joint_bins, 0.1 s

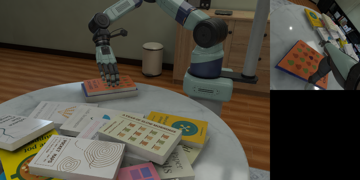R joints 23 65 75 100 -30 57 -75, 382 284 66, 0 0 -100, -62 78 0, 96, tips 15 -36 106, 21 130 107, 4 130 108, -12 131 105, -31 125 84. Camera -39 1197 505, 29 -85 -44, -94 -33 1

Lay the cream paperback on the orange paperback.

125 123 130 129 131 125 135 255 128 128 128 128 128 128 128 128 128 128 128 128 128 128 128
